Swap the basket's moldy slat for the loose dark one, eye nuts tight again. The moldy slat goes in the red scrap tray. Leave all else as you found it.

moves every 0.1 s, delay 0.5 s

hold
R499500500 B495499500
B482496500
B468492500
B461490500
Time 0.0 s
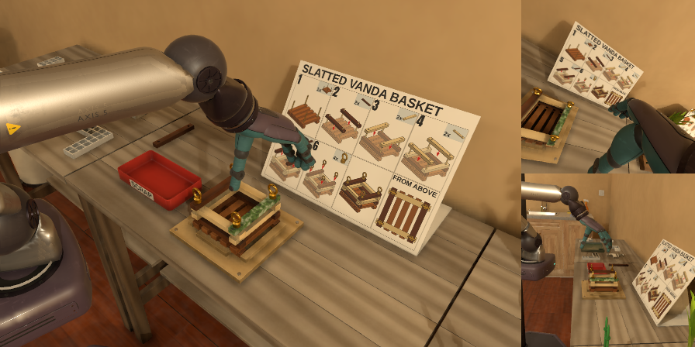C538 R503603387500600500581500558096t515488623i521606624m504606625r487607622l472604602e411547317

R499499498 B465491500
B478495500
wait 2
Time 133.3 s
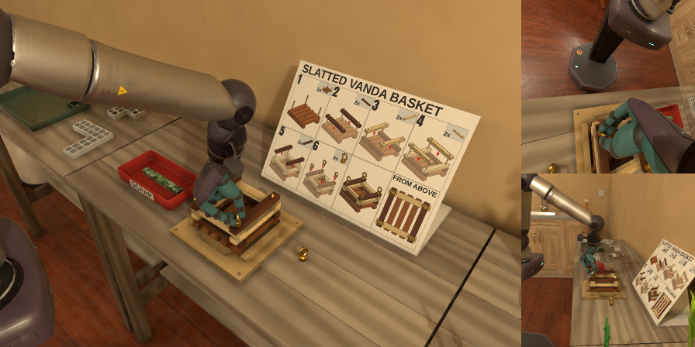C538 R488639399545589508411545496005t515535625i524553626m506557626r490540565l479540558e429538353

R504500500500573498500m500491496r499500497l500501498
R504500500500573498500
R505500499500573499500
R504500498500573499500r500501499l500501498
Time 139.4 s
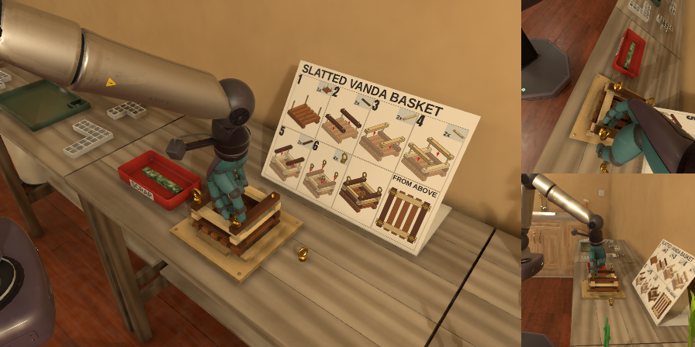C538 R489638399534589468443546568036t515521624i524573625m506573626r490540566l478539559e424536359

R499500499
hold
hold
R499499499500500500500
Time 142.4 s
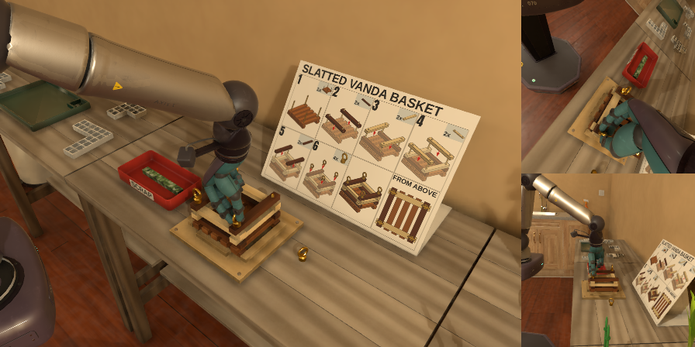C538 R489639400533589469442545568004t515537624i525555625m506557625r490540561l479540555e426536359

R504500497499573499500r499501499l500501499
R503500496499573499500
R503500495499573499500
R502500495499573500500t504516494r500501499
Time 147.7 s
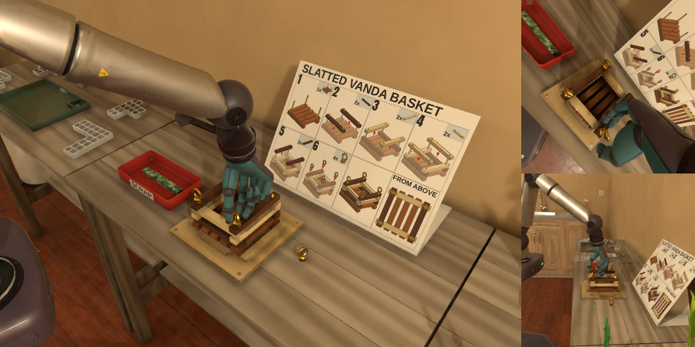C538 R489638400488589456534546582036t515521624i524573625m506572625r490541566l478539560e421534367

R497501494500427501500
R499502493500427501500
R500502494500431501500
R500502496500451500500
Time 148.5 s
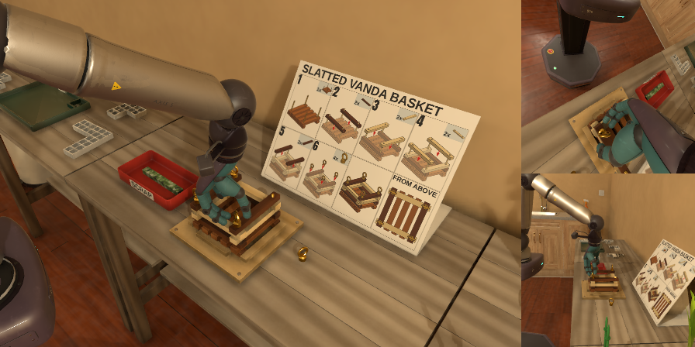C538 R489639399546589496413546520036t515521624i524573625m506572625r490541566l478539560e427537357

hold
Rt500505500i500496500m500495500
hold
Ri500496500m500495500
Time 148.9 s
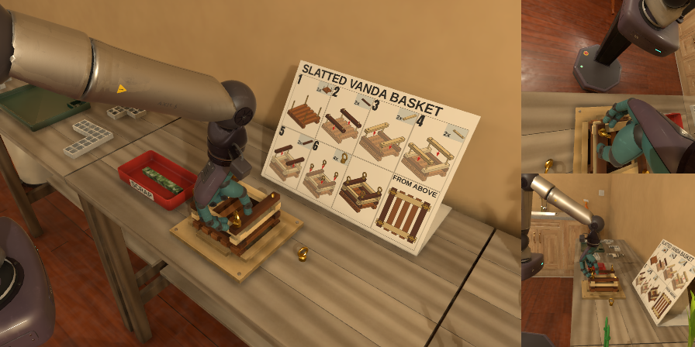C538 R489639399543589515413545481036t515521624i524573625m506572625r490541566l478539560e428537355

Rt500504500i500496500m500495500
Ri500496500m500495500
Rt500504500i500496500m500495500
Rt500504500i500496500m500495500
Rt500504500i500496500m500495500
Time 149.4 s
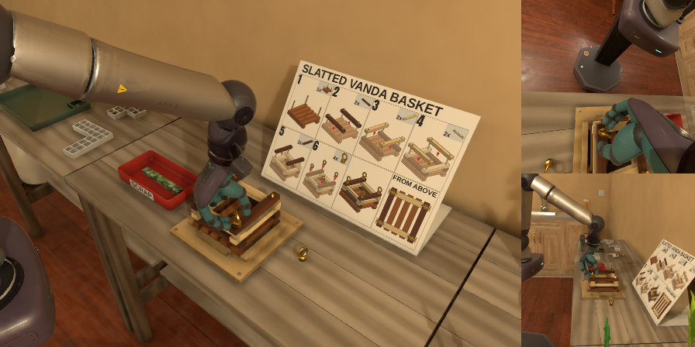C538 R489639399543589515413545481029t515525624i524570625m506568625r490541566l478539560e428537355

Rt500504500i500496500m500495500
Rt500504500i500496500m500495500
Rt500504500i500496500m500494499
Rt500504500i500496500m500500499
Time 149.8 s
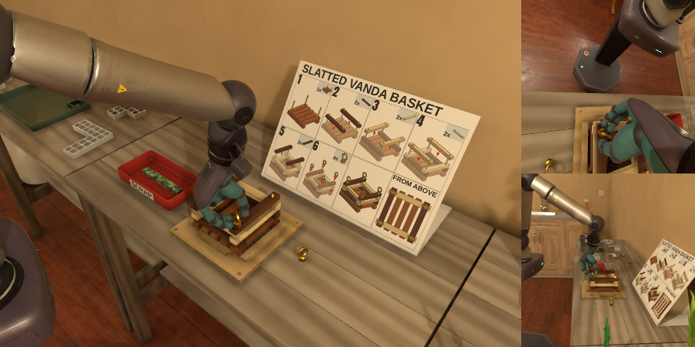C538 R489639399543589515413545481018t515530624i524565625m506562625r490541566l478539560e428537355

Rt500499500i500496500
Ri500495500
R499500500500506500500i500495500
R499500501500517500500i499494500
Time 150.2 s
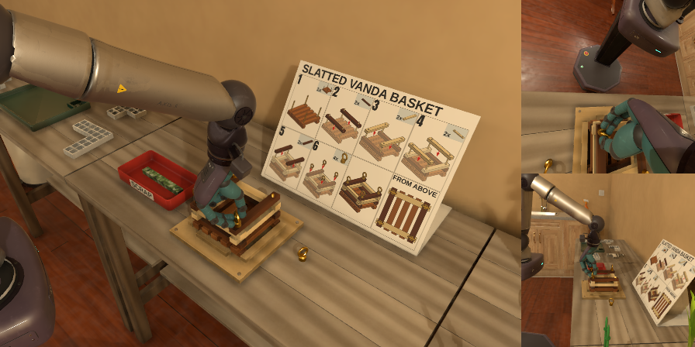C538 R488639399543589515413545481009t515534624i524560625m507557626r490541566l478539560e428537355

R500501502500534500500t501507499i499497499m500497499
R500501504500551500500t501514496i498495497m499494498r500500497l501500498
R501500505500564500500t502518494i498493496m499492497
R502500505500570499500m499492496r500500497l501500497
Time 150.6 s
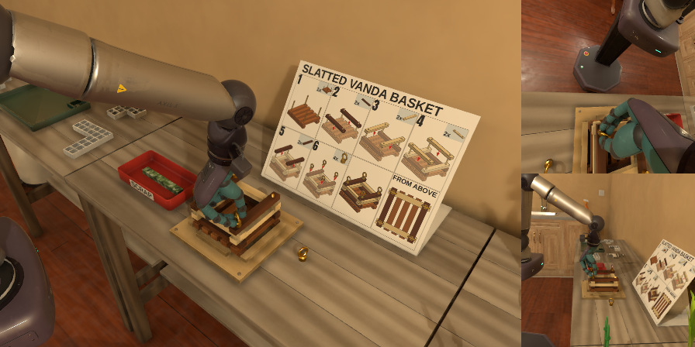C538 R489639399543589515413545482008t515534624i524556626m507558625r490541566l478539560e428537355

R503500504500572499500r500500497
R503500503500572499500l500500498
R504500502500572499500r500500497l500500498
R504500501500572499500
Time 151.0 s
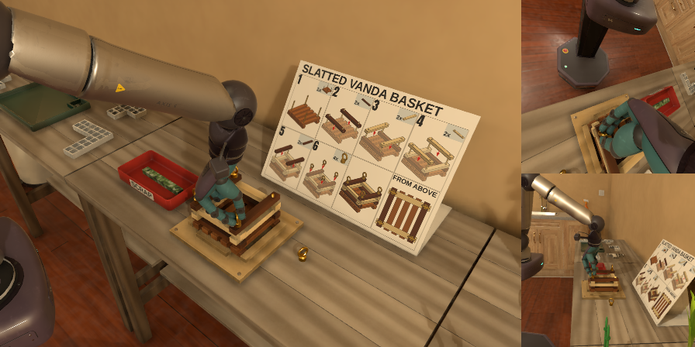C538 R488639399545589500411545511006t514535624i524554626m506558625r490541565l479539559e428537356

R505500500500572499500r500501497l500501498
R505500499500572499500
R505500498499572499500r500501498l500501498
R504500497499572499500
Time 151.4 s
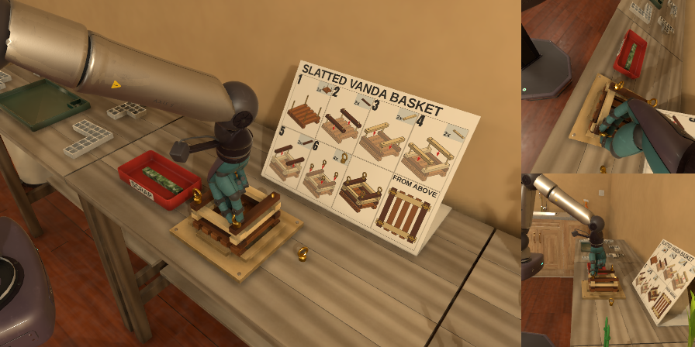C538 R489639400526589463457545578004t514537624i524554625m505557625r490540561l479540556e426536361

R503500496499572499500r499501498l500501498
R503500495499573499500
R502500495499573500500
R501500495499572500500
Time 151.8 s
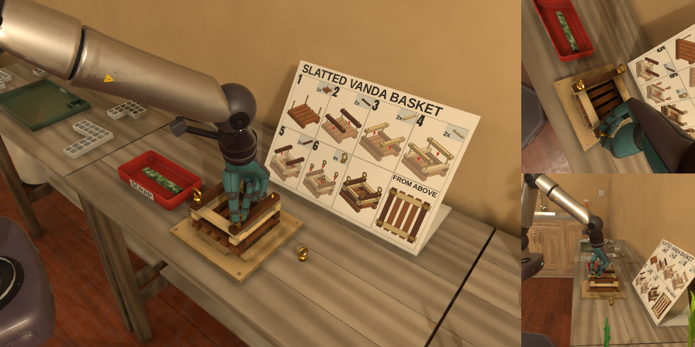C538 R490639400489589456530545584004t514536624i524554625m505557625r490541558l479541553e422535366

R499500494499572500500
R498500495499572500500
R497500495499572501500
R496500495499572501500
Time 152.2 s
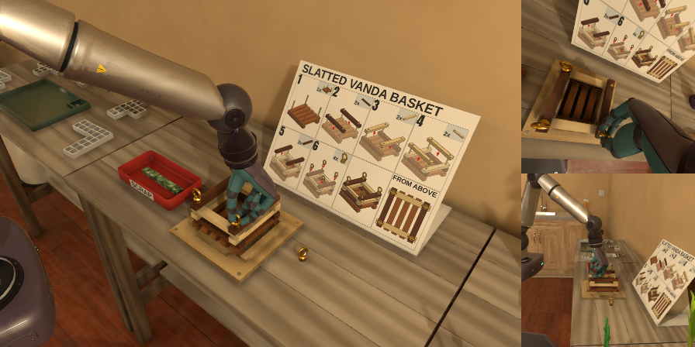C538 R490639399460589479583545531004t514536624i524554625m505557625r490542556l478542551e419534372

R495500496500572501500
R494500497500573501500
R493500498500573501500t504515495i497491497r500501500
R493500500500572501500
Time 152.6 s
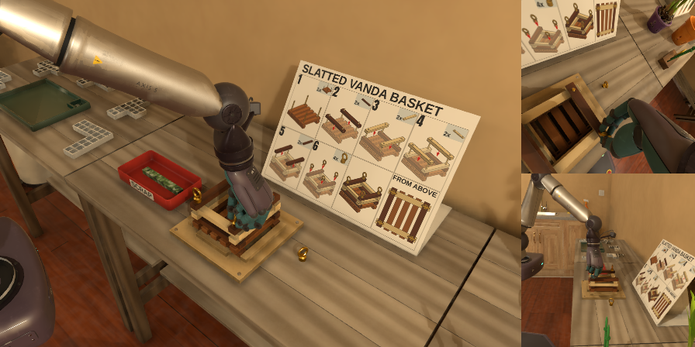C538 R490639399458589517579545458004t513537624i524554625m505557625r490542556l478542551e416534378

R494500501501570501500e501505511
R494500502501566501500
R495500502501560501500
R496500503501554501500
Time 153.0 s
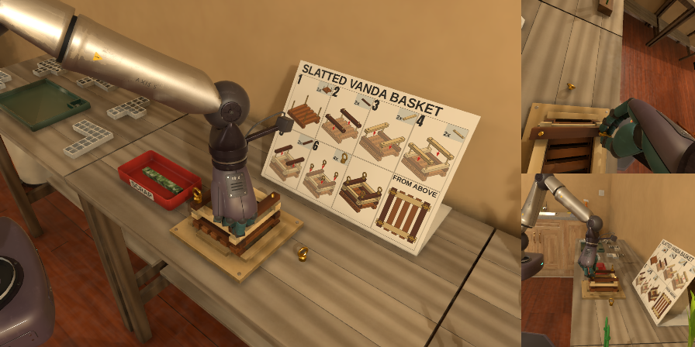C538 R490639398481589541529545415004t513537624i524554625m505557625r490542556l478542551e414536384

R497500503502548500500
R497500503502542500500t507515495i498492496m500490496
R498500503502535500500
R499500503501529500500
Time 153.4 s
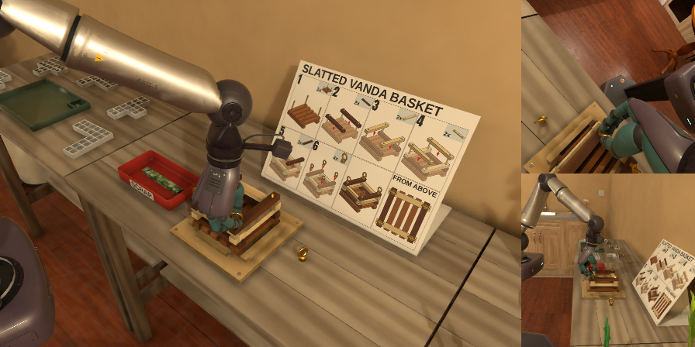C538 R489639398521589540450545426004t513537624i524554626m505558625r490543556l478542551e413537389

R499500502501520500500
hold
R500500500502505500500t509515495m500488495
hold
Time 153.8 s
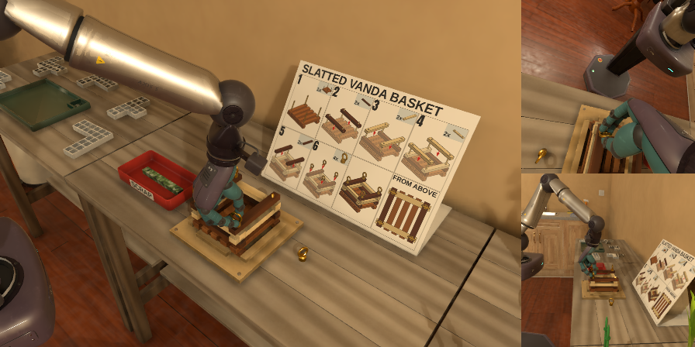C538 R489639399539589522418545464005t511537624i524553625m506559625r490543556l478542551e413538392

hold
R500500500501500499500t510516495m500489496
hold
Rt511516495
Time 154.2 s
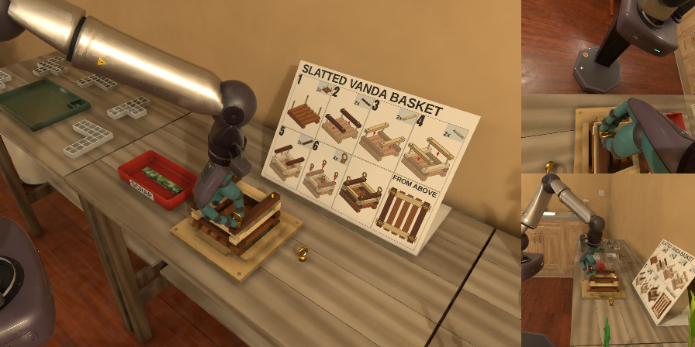C538 R489640399543589513412545482005t511537624i524553625m506560625r490543556l478542551e413539394

hold
hold
Rt506508498i498496499m499494498
Rt499500500i499500500m500499500
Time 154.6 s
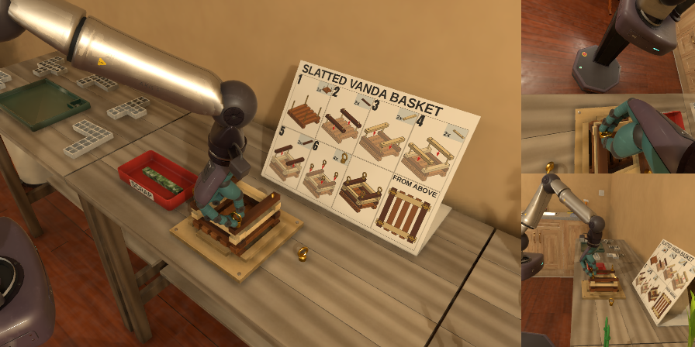C538 R489640399543589513412545484005t511537624i525553625m507560626r490543556l478542551e414539394

Rt500498500i500502500m500502500
Rt501496500i501505500m500504500
Rt502490500i501514500m500509499r500499502l500499501
Rt503486500i501518500m500512499r500497503l501497503
Rt503491500i498518499m500506499r500498506l501498505
Ri498506500r500499504l500499503
Rl500500502
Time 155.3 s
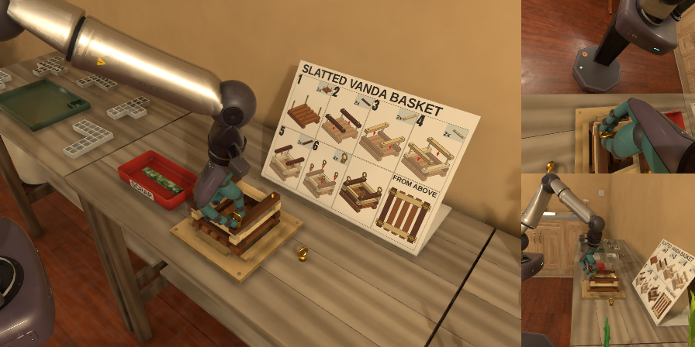C538 R489640399543589513412545484008t510535624i524554625m507562626r490543556l478542551e413539394

Ri500497501r500500502l500500502
R499490499
R499474499r500500502l501500502e491495497
R503462498500491501500r500500502l501500502e490495496
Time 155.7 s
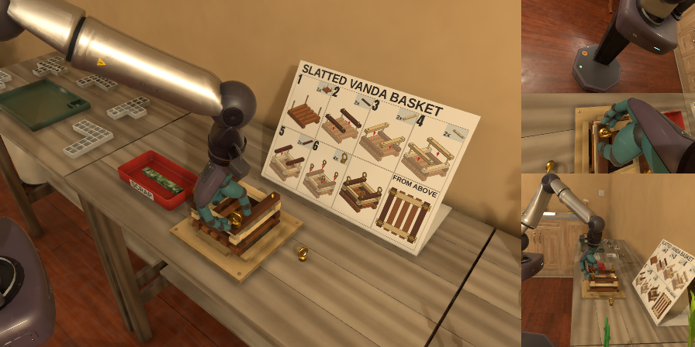C538 R489640399544589513412545484035t513523624i525572625m507573625r490540559l479539554e413539393

R508461497499476502500r500500502
R514470497498461504500r500500502l500500501
R519482496496449505500l500500501
R521493497495443505500
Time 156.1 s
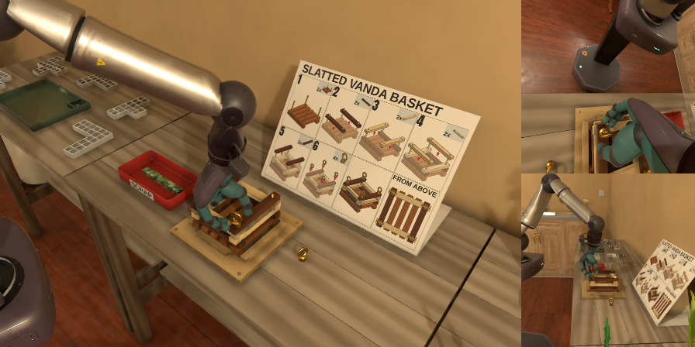C538 R489639399543589514412545484035t514522624i524572625m507572625r490540563l478539557e413539393

R522498497495440504500
R521499498494439503500
R521499499494438502500
R521499500493438500500
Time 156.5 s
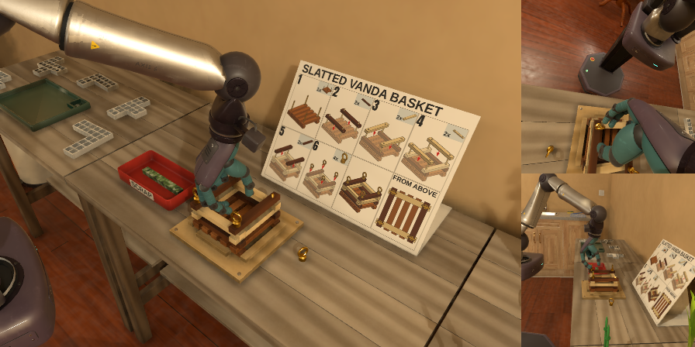C538 R491627399538590522417543464035t514522624i524572625m507572625r490540565l479539559e411538392

R521499501493438499500
R521499501493438497500
R520499502494438497500
R519499502495438496500
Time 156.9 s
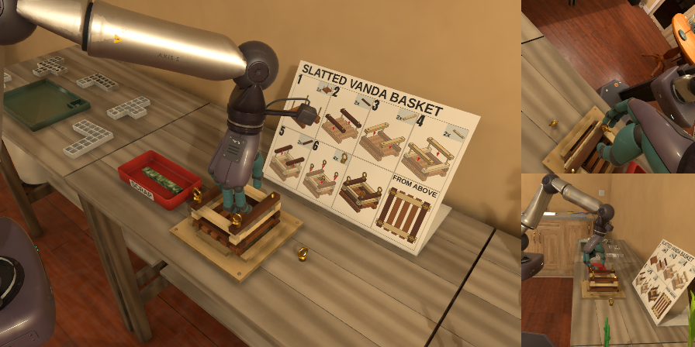C538 R497625399512593535458536417035t514522624i524572625m507572625r490540566l479539560e417540392

R517500502496439495500
R516501502497439493500
R514503502498438493500
R513504501499439492500
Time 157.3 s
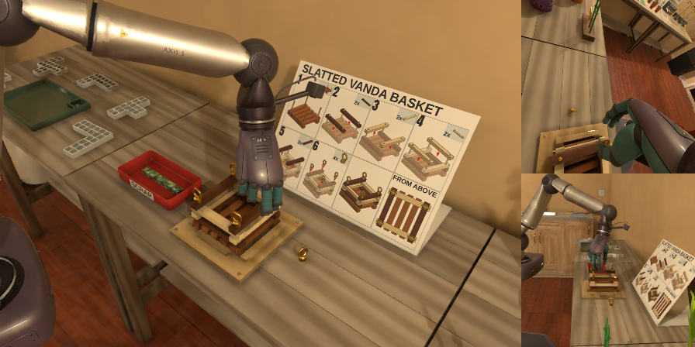C538 R503625399491595529518530406035t514522624i524572625m507572625r490540566l479539560e418539390

R511506500501441492500
R510507500502443493500
R508508499503445493500
R507509499504446494500
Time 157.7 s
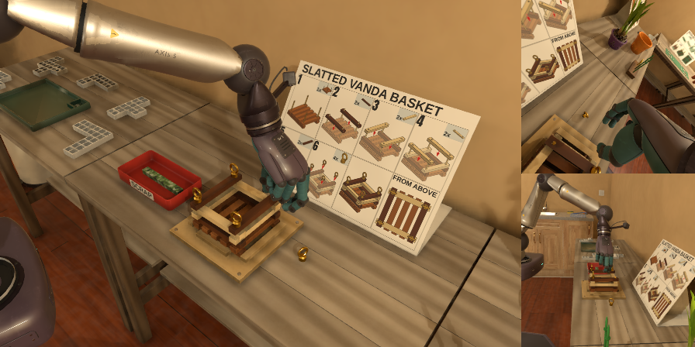C538 R510626399479597509583522448035t514522624i524572625m507572625r490540566l479539560e416536384

R506511499505445495500
R506512499507443496500
R506514499508441497500
R506514498509440497500
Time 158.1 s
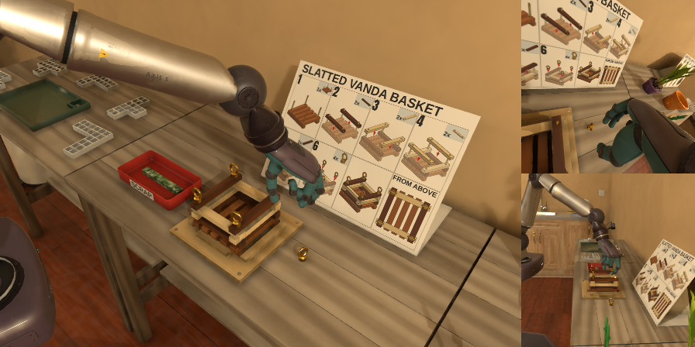C538 R514628399485599495598515516035t514522624i524572625m507572625r490540566l479539560e418534373

R506515498509439499500
R506515498509439500500
R506518498508440502500
R506521498507444503500
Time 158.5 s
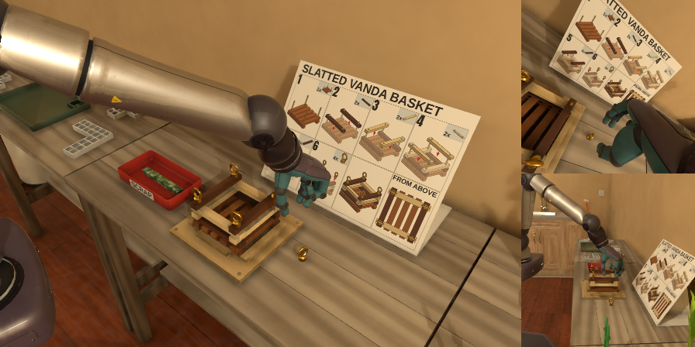C538 R517632399495600492568509573035t514522624i524572625m507572625r490540566l479539560e428538356

R503525499505459503500
R501526499503476502500
R499519499
R498510500
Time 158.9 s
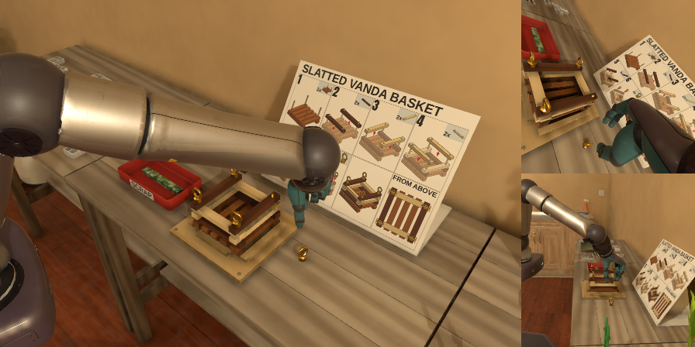C538 R520637399501600499503501600035t514522624i524572625m507572625r490540566l479539560e446552343

hold
hold
hold
hold
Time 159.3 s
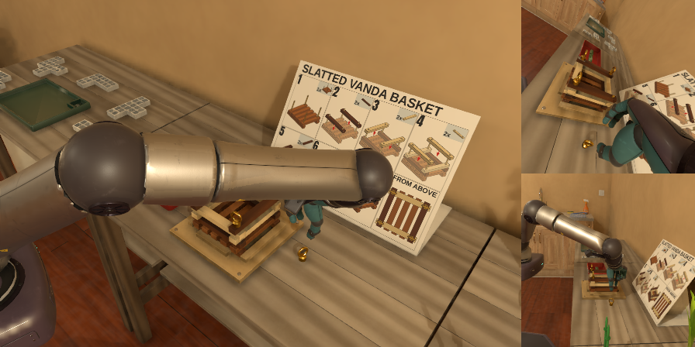C538 R522644398498600505454494589035t514522624i524571625m507572625r490540566l479539560e460570344

hold
hold
hold
R499508499500495500500
R500518499500491500500
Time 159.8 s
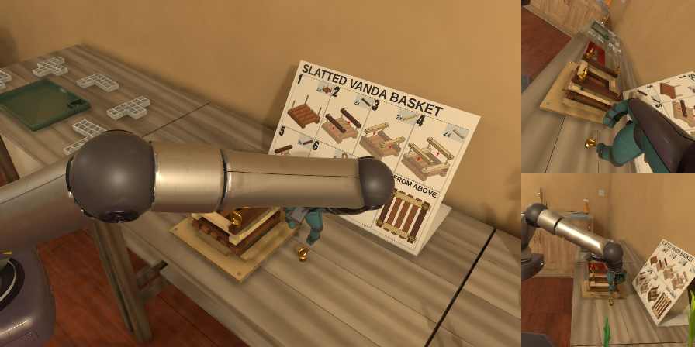C538 R521648398497600506450493586035t514522624i524572625m507572625r490540566l479539560e462572344

R500526499500490500500
R500529499500492500500
R499526499
R499522499500498500500
R499514500
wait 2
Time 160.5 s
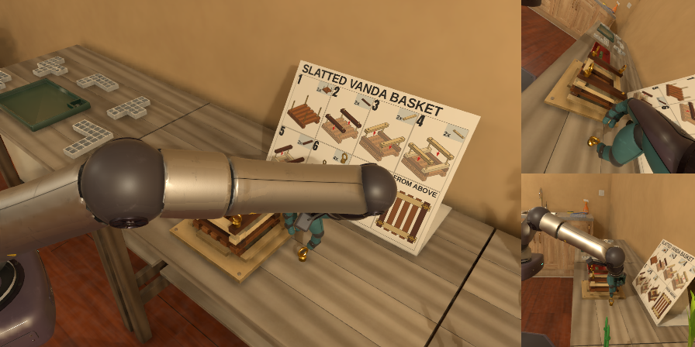C538 R522653398496600506443493582035t514522624i524571625m507572625r490540566l479539560e464576345

hold
hold
Rt501504500i500495500m500495500
hold
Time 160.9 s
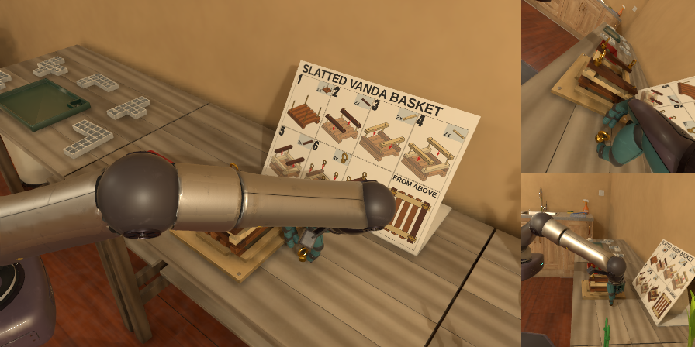C538 R522661398496600506440493580035t514522624i524571625m507572625r490540566l479539560e466581346

Ri500494500m500495500
Rt500503500i500494500m500495500
Rt500503500i500494500m500495500
Rt500503500i500494500m500495500
Rt500503500i500494500m500495500
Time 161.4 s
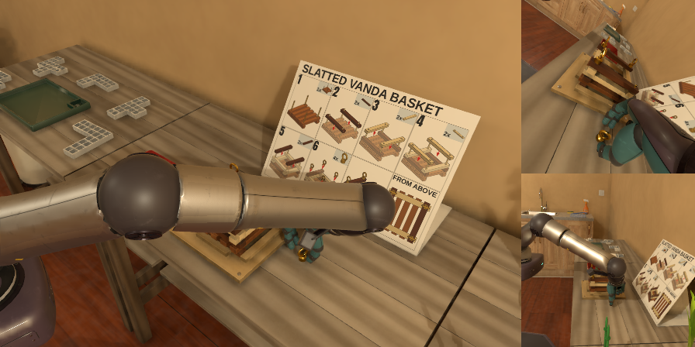C538 R522662398496600506440493580030t515524624i524569626m507570625r490540566l479539560e467581346

Rt500503500i500494499m500495500
Rt500504500i500494499m500495500
Rt500504500i500495500m500495500
Rt500504500i500496500m500495500
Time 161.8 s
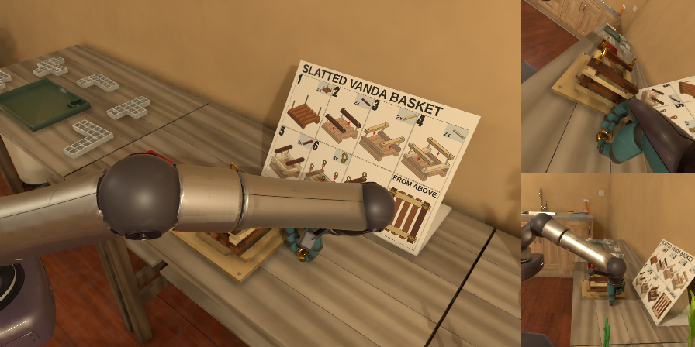C538 R522662398496600506440493580019t515528624i524561626m507563625r490540566l479539560e467581346

Rt500504500m500495500
Rt500504500m500496500
Rt500504500
R499497500t500501500
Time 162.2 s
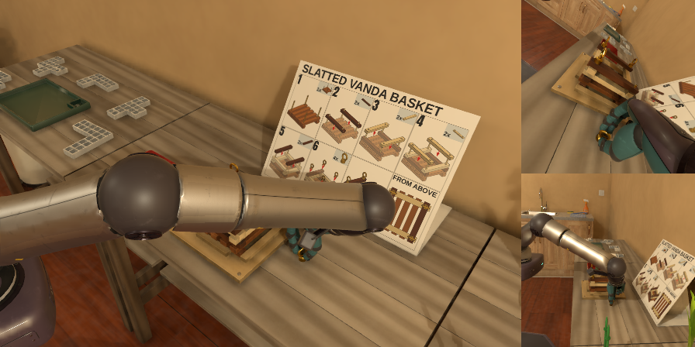C538 R522662398496600506440493580010t515531624i524555625m507558625r490540566l479539560e467581346

R499494500t500506498i499498499m499497498r500500499l500500499
R499489500i499497499m499496498r500500498l500501498
R499484500t500507498i499496499m499495498r500500497l501500497
R499482499t500507498i499496499r500500497l501500497
